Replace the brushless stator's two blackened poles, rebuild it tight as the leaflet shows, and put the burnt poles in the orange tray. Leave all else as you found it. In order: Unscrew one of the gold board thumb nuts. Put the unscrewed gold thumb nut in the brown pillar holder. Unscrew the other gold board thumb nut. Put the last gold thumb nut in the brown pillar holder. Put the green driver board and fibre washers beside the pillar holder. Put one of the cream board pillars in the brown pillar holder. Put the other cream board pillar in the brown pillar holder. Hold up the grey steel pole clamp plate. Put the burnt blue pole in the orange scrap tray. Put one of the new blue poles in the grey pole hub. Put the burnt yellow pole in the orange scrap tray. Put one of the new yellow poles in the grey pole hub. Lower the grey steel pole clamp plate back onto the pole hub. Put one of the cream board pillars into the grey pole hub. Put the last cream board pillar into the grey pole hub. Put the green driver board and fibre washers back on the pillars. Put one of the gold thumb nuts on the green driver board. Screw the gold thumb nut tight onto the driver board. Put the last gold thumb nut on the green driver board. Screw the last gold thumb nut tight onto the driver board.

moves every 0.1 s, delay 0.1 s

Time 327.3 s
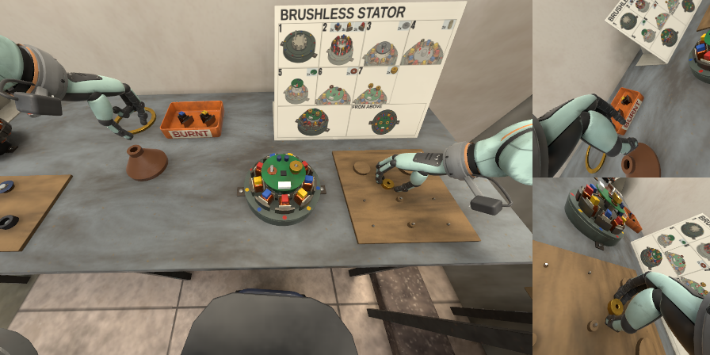C557 R572590304500600500428500570025t512520604i520557605m505558605e630521233 L438556317500600500468500405016t513481604i513441605m506464562e373517247 E503541

Rt500504500i500495500m500495500
Rt500502499i500499499m500499499
Rt501509498i499496499m500497498
Rt502515496i499494498m500494497
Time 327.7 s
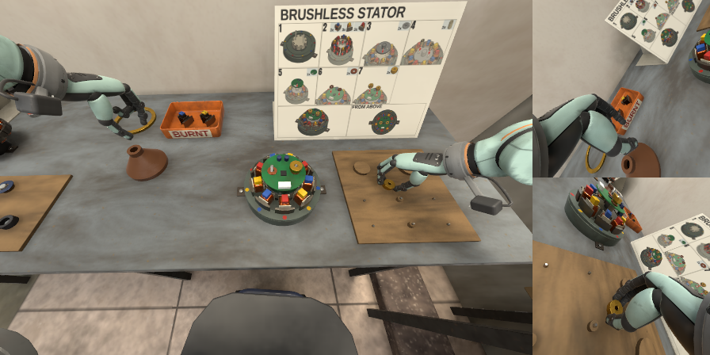C557 R572590304500600500428500570021t512521605i520555605m505555605e630521233 L438556317500600500468500405016t513481604i513441605m506464562e373517247 E503541

Rt502517495i499493498m500493497
Ri499491497m500492497
hold
hold
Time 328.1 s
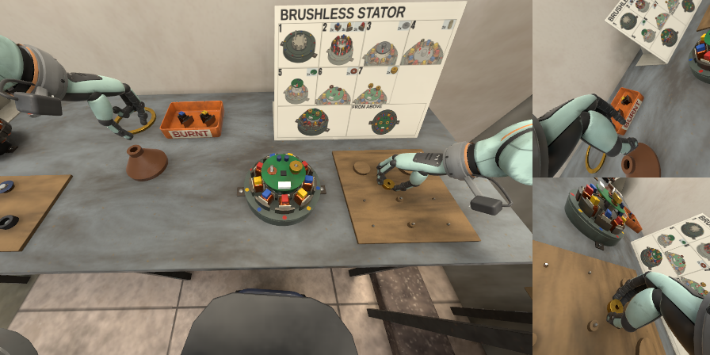C557 R572590304500600500428500570018t513524604i521554605m506555605e630521233 L438556317500600500468500405016t513481604i513441605m506464562e373517247 E503541

R500489499i498492498
R498480499
R490476498500494500500
R480475498500487500500
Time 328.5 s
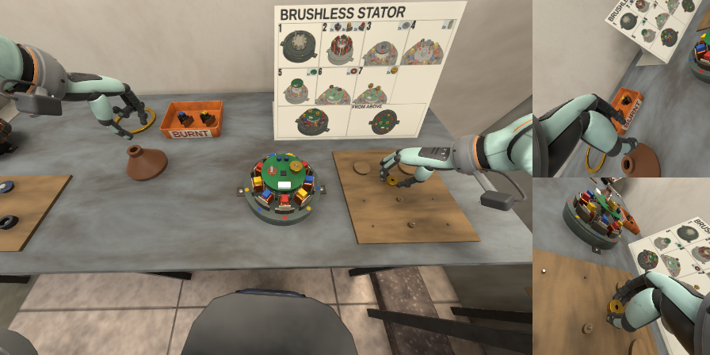C557 R570583304500600500426500567018t513524604i520554605m506555605e630520232 L438556317500600500468500405016t513481604i513441605m506464562e373517247 E503541

R468475499500479500500
R457475499500473500500e485483536
R452477499500468500500e480482543
R451479498500465500500
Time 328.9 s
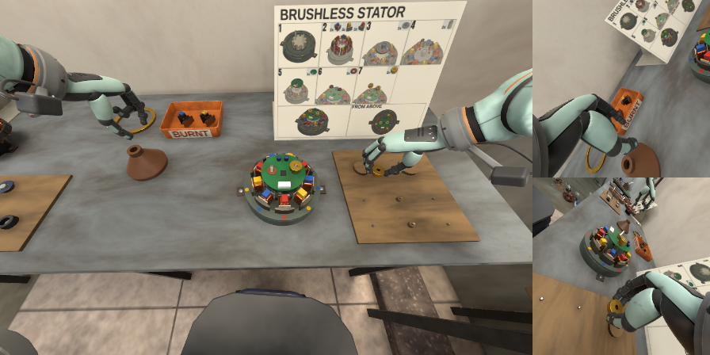C557 R553573304501600500406501533018t513524604i520554605m506555605e624514246 L438556317500600500468500405016t513481604i513441605m506464562e373517247 E503541

R452481498499464501500
R452483498499463501500
R451485498500463501500
R450486498500464501500e459513552
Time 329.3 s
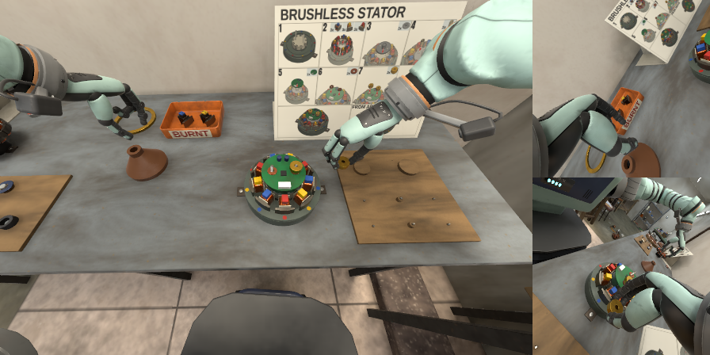C557 R532566303501600500403501477018t513524604i520554605m506555605e610511267 L438556317500600500468500405016t513481604i513441605m506464562e373517247 E503541

R449487497500466501500e457527552 Le501499502
R450490497500469501500e452538549
R455494498500474500500e450538541
R462499498500480500500e454532529
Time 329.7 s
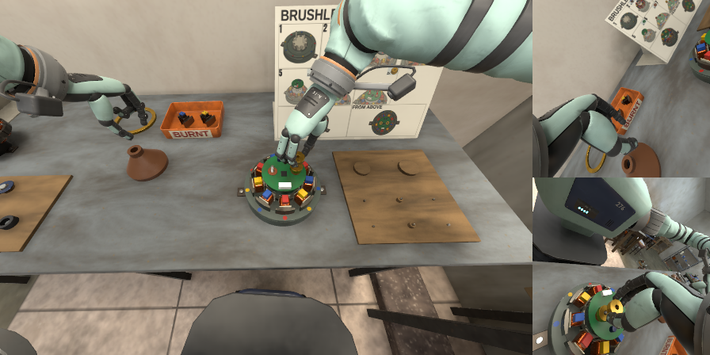C557 R512562303501600499422500438018t513524604i520554605m506555605e595521284 L438556317500600500468500405016t513481604i513441605m506464562e374517247 E503541

R475505498501487501500e468521517
R489507498501494501500e485511507
R498505498
hold
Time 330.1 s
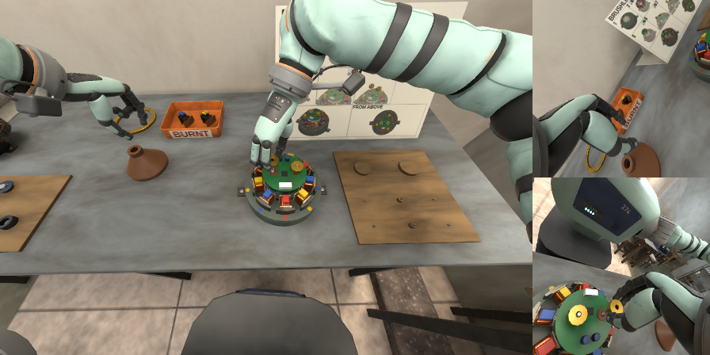C557 R503564303500600500433500425018t513524604i520554605m506555605e582531293 L438556317500600500468500405016t513481604i513441605m506464562e374517247 E503541

hold
hold
hold
hold
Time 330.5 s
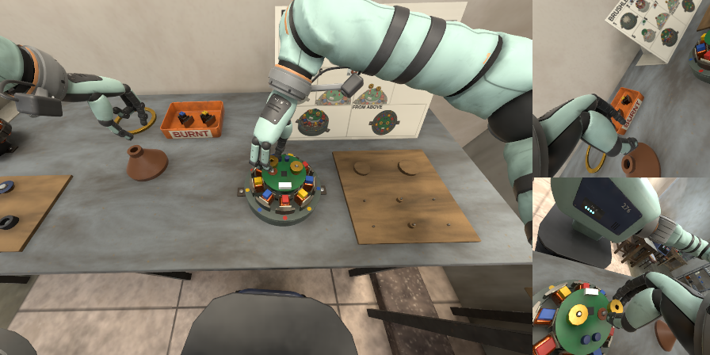C557 R503565303500600500433500426018t513524604i520554605m506555605e582531293 L438556317500600500468500405016t513481604i513441605m506464562e374517247 E503541

R502498499
R503498499
R502499499500499500500
R501499498
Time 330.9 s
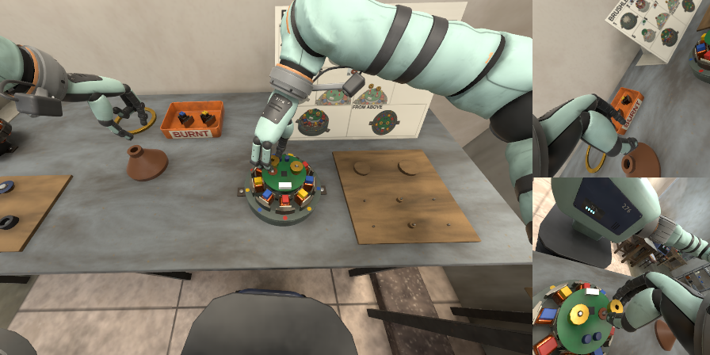C557 R503565303500600500434500425018t513524604i520554605m506555605e582531293 L438556317500600500468500405016t513481604i513441605m506464562e373517247 E503541

hold
R501498499
hold
Rt500515496i499491497m499493498
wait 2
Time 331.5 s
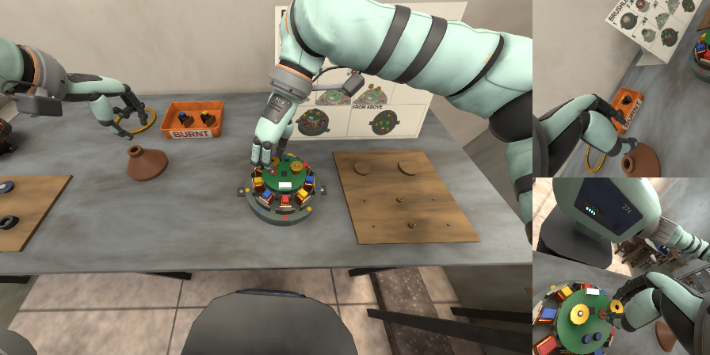C557 R503564303500600500434500425018t513524604i520554605m506555605e582531293 L438556317500600500468500405016t513481604i513441605m506464562e374517247 E503541

hold
R501499499
hold
R501501499
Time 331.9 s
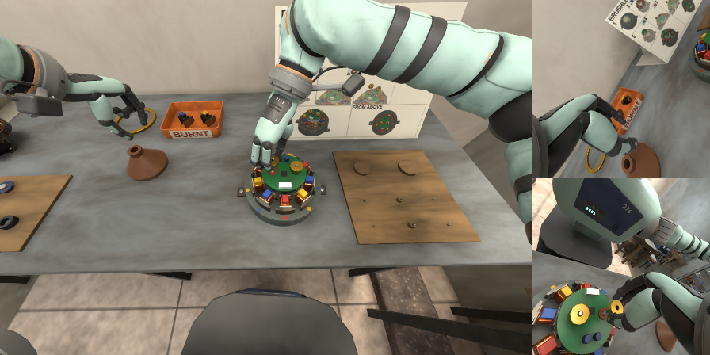C557 R503565303500600500434500425018t511523604i521554605m505555605e582531293 L438556317500600500468500405016t513481604i513441605m506464562e374517247 E503541

R501502499
R501502499
R501503499500499500500t503516495
R501503499500495500500
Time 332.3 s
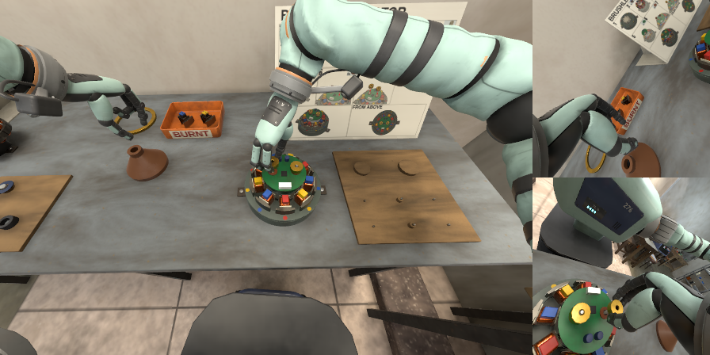C557 R503566303500600500434500425018t511523604i521554605m505555605e582532293 L438556317500600500468500405016t513481604i513441605m506464562e374517247 E503541

R501503499500492500500e493508503
R501503498501491500500e490516505
R501502497500490500500e487527506
R501502498500490500500e483539505
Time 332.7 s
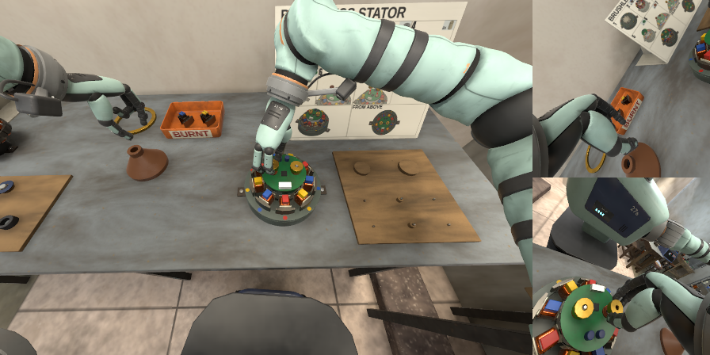C557 R503568303500600500444500417018t512524604i521554605m505554605e578539294 L438556317500600500468500405016t513481604i513441605m506464562e374517247 E503541

R501502500500494500500e485535503
R501501499
R501500499501499500500
hold
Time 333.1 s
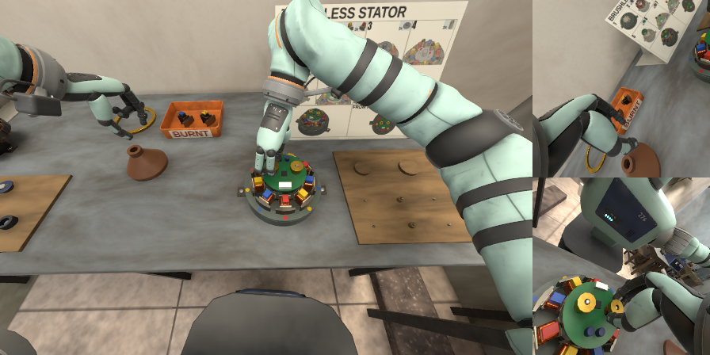C557 R503569303500600500450500413018t513524604i521554605m505554605e574547295 L438556317500600500468500405016t513481604i513441605m506464562e374517247 E503541

R501500499500500500500
R501500499500501500500
R501499499500503500500
R501499499500508500500
